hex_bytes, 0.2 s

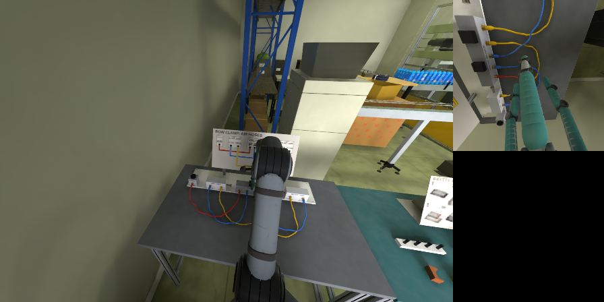R 165 646 523, 0 100 2, 54 2 -84, 70. Base. Camera 860, 0 58 81, 100 0 0

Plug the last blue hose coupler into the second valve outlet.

7B48467AE800800800730800800800
